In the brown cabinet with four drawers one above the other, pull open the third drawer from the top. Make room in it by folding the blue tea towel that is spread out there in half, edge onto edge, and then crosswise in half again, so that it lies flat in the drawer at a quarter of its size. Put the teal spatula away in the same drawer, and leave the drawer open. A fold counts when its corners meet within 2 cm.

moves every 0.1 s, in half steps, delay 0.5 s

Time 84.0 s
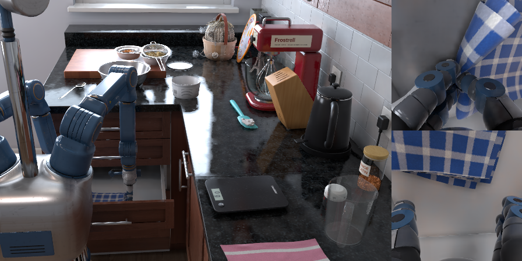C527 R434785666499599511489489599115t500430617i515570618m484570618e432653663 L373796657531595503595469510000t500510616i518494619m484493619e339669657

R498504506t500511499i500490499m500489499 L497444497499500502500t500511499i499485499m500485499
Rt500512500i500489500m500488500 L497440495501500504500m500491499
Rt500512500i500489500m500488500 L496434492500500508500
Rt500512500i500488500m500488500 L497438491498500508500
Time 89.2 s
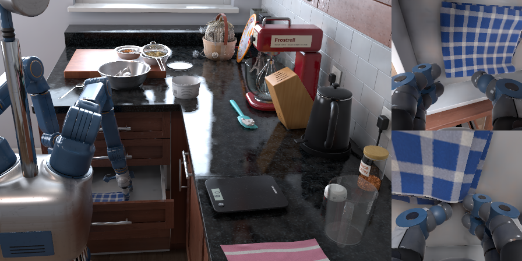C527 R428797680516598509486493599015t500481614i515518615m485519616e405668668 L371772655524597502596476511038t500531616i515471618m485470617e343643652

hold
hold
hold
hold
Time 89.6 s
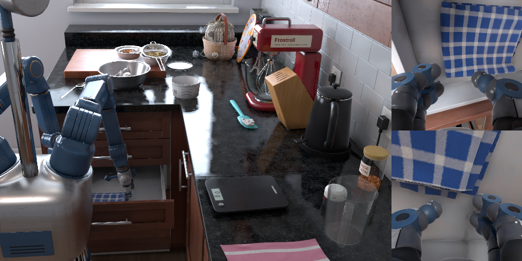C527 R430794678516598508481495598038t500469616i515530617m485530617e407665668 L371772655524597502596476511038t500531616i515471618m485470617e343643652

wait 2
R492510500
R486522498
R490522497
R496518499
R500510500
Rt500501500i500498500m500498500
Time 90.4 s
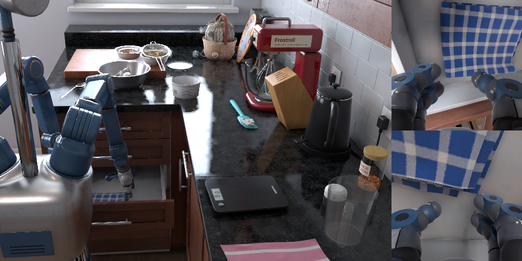C527 R431794678516598508480495598040t500468616i515531617m485531617e408665668 L371772655524597502596476511038t500531616i515471618m485470617e343643652

Rt500503499i500499500
Rt500506498i500496499m500496499
Rt500509497i500495498m500494498
Rt500509497i500494498m500493497
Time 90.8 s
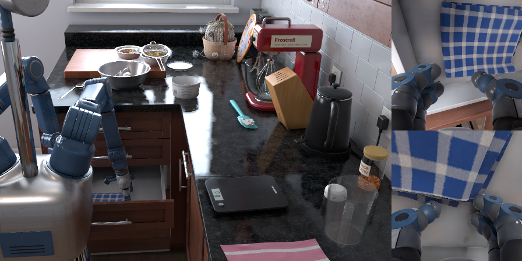C527 R429798677516598508480496598040t500468616i515531617m485531617e406669668 L371772655524597502596476511038t500531616i515471618m485470617e343643652

R501506498t500509497i501492498m500492497
R501506498t500509496i501492498m500492497
R500506500i501493498m500493498
R500506500500502500500t500507497i500493498m500493498
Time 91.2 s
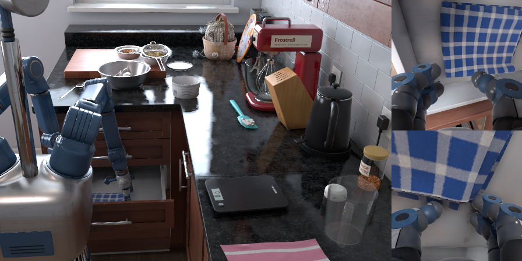C527 R429799678516598508480495598035t500471615i515529616m485528617e406669668 L371772655524597502596476511038t500531616i515471618m485470617e343643652

R500504500t500505499
R499502502500502500500t500505499i500495500m500495499
Rt500504499m500496499
R499500502502502501500t500504499i500496500m500496499
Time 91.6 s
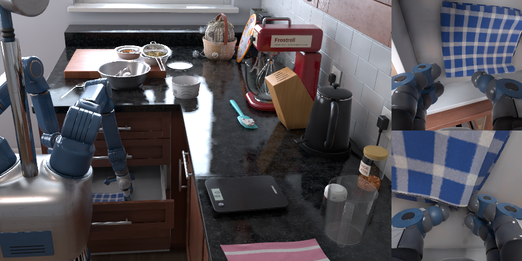C527 R429799678516598508480495598017t500481611i515521614m485520614e406670668 L371772655524597502596476511038t500531616i515471618m485470617e343643652

R499500504t500504499i500496500m500496499
Rt500504499i500496499m500496499
R497502503500502500500t500500501i500499501m500499501
Rt500496504i500503503m500503503
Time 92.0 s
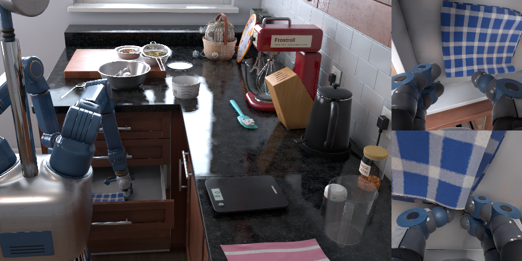C527 R428800679516598509482494598006t500487609i515515612m485515612e406670668 L371772655524597502596476511038t500531616i515471618m485470617e343643652

R499500502502502501500t500494505i501505504
R499500504503504499500t500496503
R499500504t500499501i501503503m500501501
R499502504502502501500
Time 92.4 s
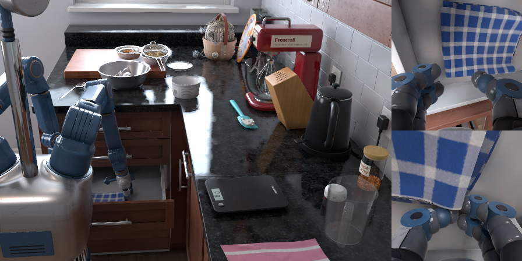C527 R428800679516598509483494598000t500491608i515511611m485511612e406670668 L371772655524597502596476511038t500531616i515471618m485470617e343643652

R499500502m500499500
R500498500t500501500
R500498500
Rt500499501i500503502m500501501
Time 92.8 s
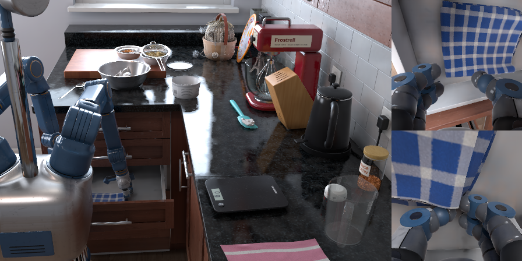C527 R428799680516598510485493599002t500487612i515512613m485513614e406670668 L371772655524597502596476511038t500531616i515471618m485470617e343643652

Rt500496503i500504503m500503502
Ri500505503
hold
R500500500498500499500
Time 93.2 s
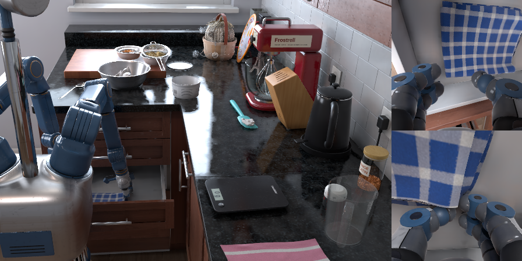C527 R428799680516598510486492599002t500488612i515512614m485513614e406670668 L371772655524597502596476511038t500531616i515471618m485470617e343643652

hold
R502500501
R505492497501500503500t500496501i500504502m500503501
R511482493500500506500t500492501i500508502m500507501
R519474485500502513500t500489501i500509501m500509501
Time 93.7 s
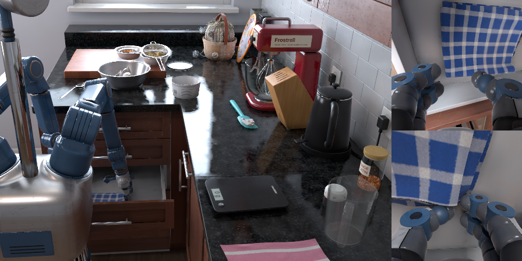C527 R428799680516598510486492599006t500486614i515514615m485515616e406670668 L371772655524597502596476511038t500531616i515471618m485470617e343643652

R524472476500502519500i500508501m500508501
R522476475500502521500
R519480481500502519500
R512488489
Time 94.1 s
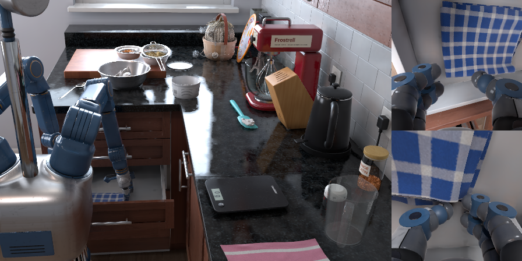C527 R429798680515598510486492599011t500483615i515516616m485516616e407669668 L371772655524597502596476511038t500531616i515471618m485470617e343643652

hold
hold
hold
Lt500499500
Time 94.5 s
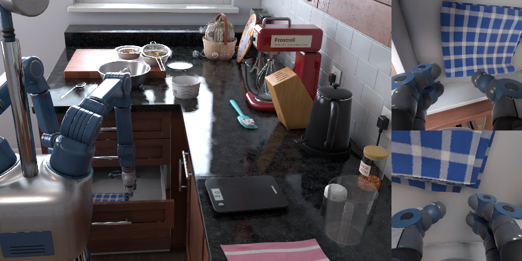C527 R433792675502599510488490599028t500474616i515524618m485524618e425662666 L372772655524597502596476511038t500531616i515471618m485470617e343643652

Lt500492500i500501501m500502501
R500498500 Lt500479501i499501504m500503505
Lt500467495i498504506m500501507
Lt500465491i497503506m500505505
Li498506503
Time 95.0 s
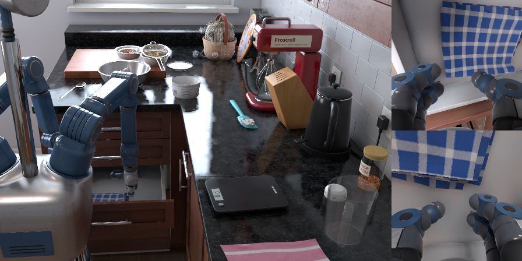C527 R434791674499599511489489599029t500473616i515525618m485525618e432660664 L371772655524597502596476511038t500531616i515471618m485470617e343643652

Li499505500
Lt500494496i500505499
Li500504498m500502498
Lt500503502i501502492m500502491
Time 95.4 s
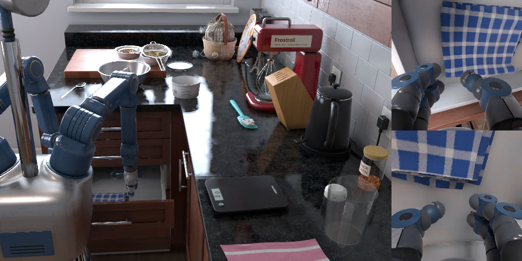C527 R434791674499599511489489599029t500473616i515525618m485525618e432660664 L371772655524597502596476511018t500511616i514470623m485470623e343643652

Lt500507505i502500480m500500480
Lt500507505i503495474m500495475
Li502492478m500493479
Lt500505503m500493488
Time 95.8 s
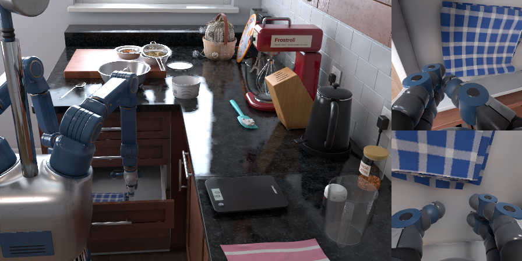C527 R434791674499599511489489599029t500473616i515525618m485525618e432660664 L371772655524597502596476511000t500492608i512476624m485475624e343643652

hold
Lm500497498
L500500500502502501500
L508502502508510500500
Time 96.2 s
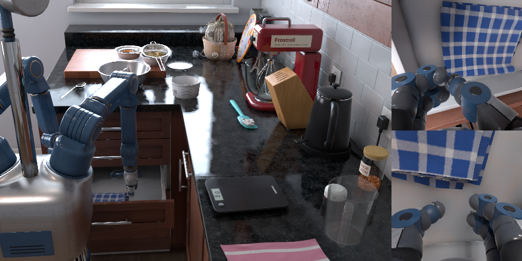C527 R434791674499599511489489599029t500473616i515525618m485525618e432660664 L371772655524597502596476511000t500497612i515479604m485478604e343643652

L515504505515518500500e539502489
L517506507517526499500e548504486
L519506508519530500500e549506484
L520506508521530500500
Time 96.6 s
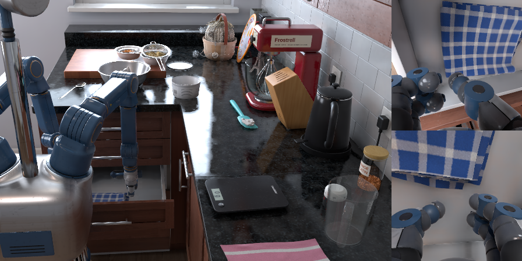C527 R434791674499599511489489599029t500473616i515525618m485525618e432660664 L371772655524597502596476511005t500501614i515473596m485473596e343643652

L520508508521530500500
L520506508521530498500
L520506508521530498500
L520506508521530498500
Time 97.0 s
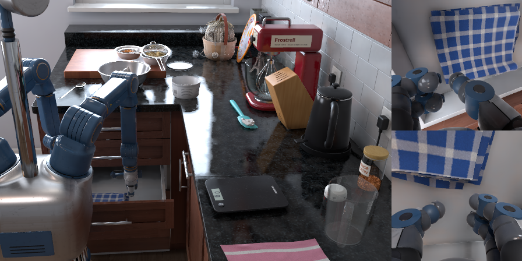C527 R434791674499599511489489599029t500473616i515525618m485525618e432660664 L374773656526596509597475493006t500501614i515472596m485472595e350644649

L520508508521528500500
L522508509521528500500
L522510511521530498500e545524476
L522514515521530498500e543532478
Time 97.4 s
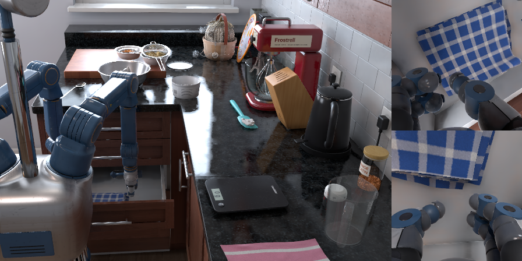C527 R434791674499599511489489599029t500473616i515525618m485525618e432660664 L379775658530594518592477467006t500501614i515472596m485472595e359646646

L525518520521530498500e532536485
L527524527521530498500e524544491
R500500500499500502500 L530528532521530500500e522546490
R498502499503502511500 L529530534521528500500e514548494
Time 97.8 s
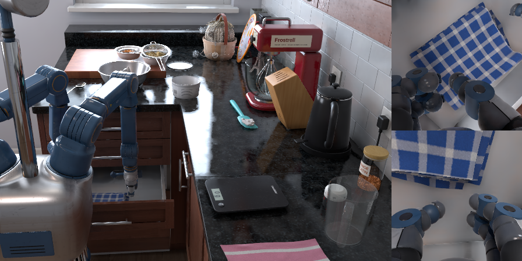C527 R434791674499599511489489599029t500473616i515525618m485525618e432660664 L384776660535590525581484444006t500501614i515472596m485472595e368650642

R496502501508502521500 L532530533521530498500e509550497
R495500503512502529500 L529530534521530498500e510552495
R492500504513502531500 L529530534521530498500
R493500502513504531500 L530530532521528500500
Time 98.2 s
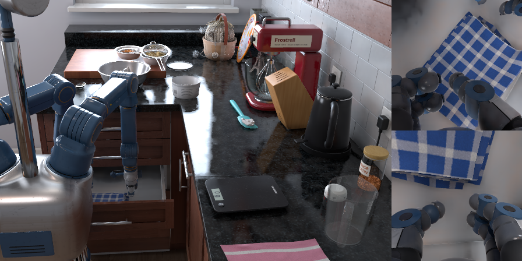C527 R434791674499599511489489599029t500473616i515525618m485525618e432660664 L390781665543585530566493425006t500501614i515472596m485472595e375658638

R494498505513504531500 L528526532521526500500
R497500503511502526500 L521522525517522499500
R499500502509500518500 L515516519511516499500
R499498502505500510500 L507508511506508500500
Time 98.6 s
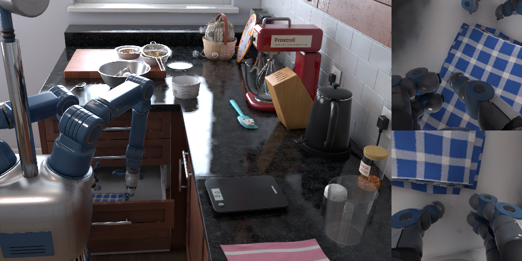C527 R433792675483597517493482598029t500473616i515525618m485525618e448662658 L397788672551580532546506412006t500501614i515472596m485472595e378669637

L501502503
hold
hold
R496510501 L501510509498502499500
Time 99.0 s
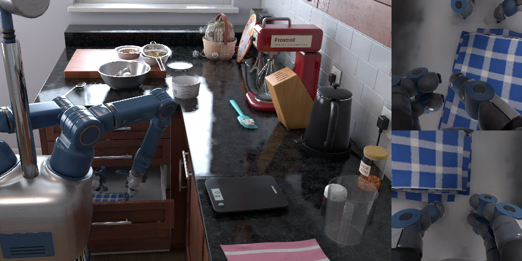C527 R432792675465590526500472596029t500473616i515525618m485525618e471671641 L402794679558575533529518406006t500501614i515472596m485472595e378679636

R493520502 L502518515496504499500
R496520501 L500520515496504499500
R498516499 L500516508
R500514500 L499512502498500499500e482510509
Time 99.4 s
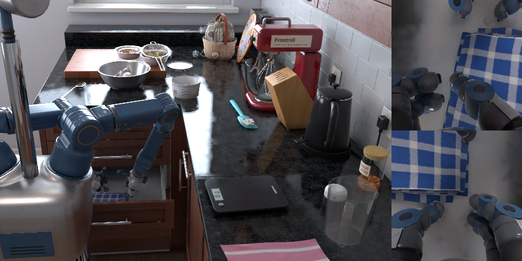C527 R432792676463589527500471596029t500473616i515525618m485525618e475674635 L403795679558574533527520406006t500501614i515472596m485472595e378682636

R499512502 L500510500e482506511
R498508506 Le490504505
R499504510 L499506497
R498504514t500499501 Lt500501501
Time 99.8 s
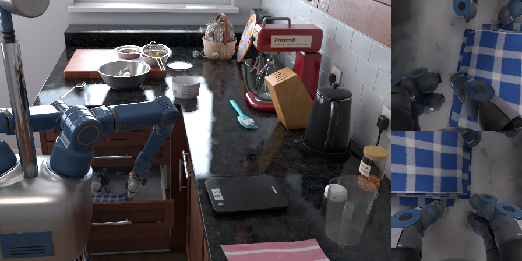C527 R431795676462589527500471596029t500473616i515525618m485525618e474677636 L403798682560575530525518405006t500501614i515472596m485472595e374685638

R496502513
R495502515 Lt500502502
R495504515t500498501 Lt500503502
R497504516 Lt500504502
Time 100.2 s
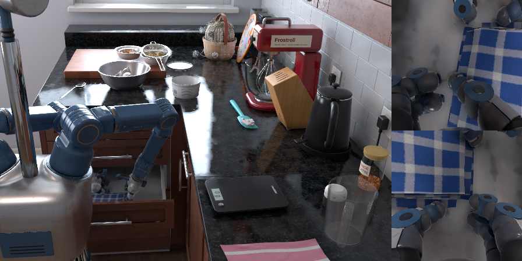C527 R431797677462589527500471596029t500474615i515525618m485525618e474679636 L404799682560574529525517405005t500499613i515472596m485472595e372686640

R497504516 Lt500505503
R495504515
R495504515t500498502 Lt500505503
Lt500505503
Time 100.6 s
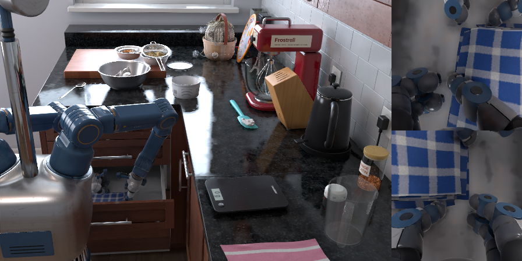C527 R431797679463589527500471596029t500474615i515525618m485525618e473680637 L404799682560574529525517405004t500498613i515472596m485472595e372687639

Rt500497502
Rt500497501 Lt500506503
hold
R499504502
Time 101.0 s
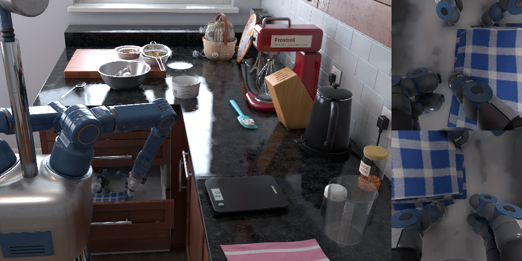C527 R430797682462589526500472596029t500474615i515525618m485525618e472680638 L403799682560574529525517405004t500499613i515472596m485472595e372687640

R497496501
R495488503501500504500 Lt500505503
R492486504498500512500t500499500
R491490501497500516500t500501500 Lt500504503
R493498502498500512500t500502499
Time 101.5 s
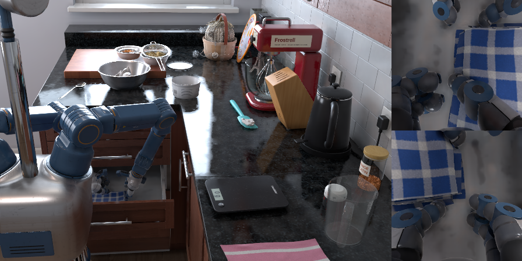C527 R430797683462589527500472596029t500473616i515525618m485525618e471680639 L403799682560574529525517405005t500500613i515472596m485472595e372686640

R493506502500500506500
R493512502 Lt500506503
R498514499
R503510499
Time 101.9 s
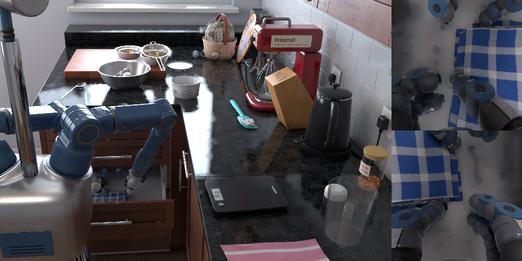C527 R429795683459587526501472596032t500471617i515525618m485525618e473681636 L403799682560574529525517405006t500500614i515472596m485472595e372686640

R507504498 Lt500505502
R511502499 Lt500503502
R511502499 Lt500502501
R509502499t500499501 Lt500501501
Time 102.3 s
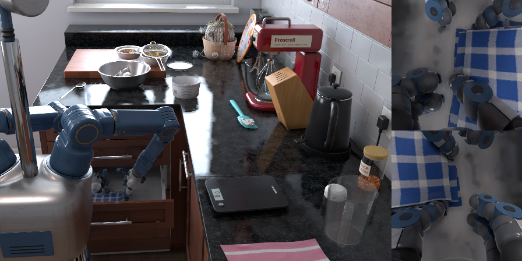C527 R427796684454585526503473596030t500473616i515525618m485525618e475686632 L403799682560574529525517405005t500500614i515472596m485472595e372686640

R509502499 Lt500500501
Rt500498501 Lt500499500
Lt500499499
hold
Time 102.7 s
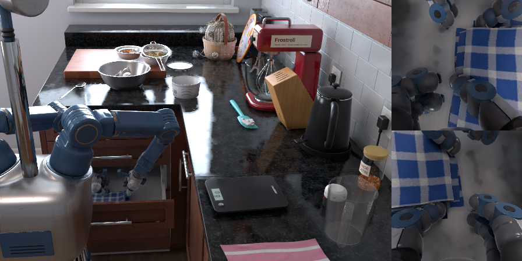C527 R429797684454585526503473596029t500474615i515525618m485525618e476688631 L403799682560574529525517405006t500501613i515472596m485472595e372686640

Lt500501500
Rt500497501
R503498499 L498500499t500501501
R503490499 L500490500
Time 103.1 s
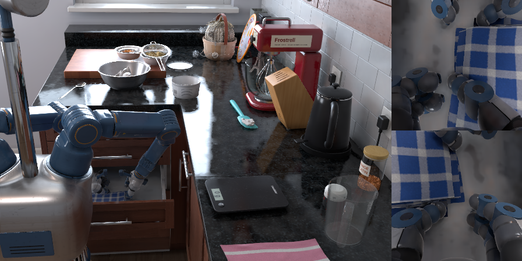C527 R430797683454585526503473596028t500474616i515525618m485525618e476688630 L404799682560574529525517405004t500499613i515472596m485472595e372687639

R506480495 L504480501t500499500
R511474485t500500499 L518478501503498499500t500500501
R516474474 L531484501505496497500t500502502
R522476469t500501500 L535490502508496496500
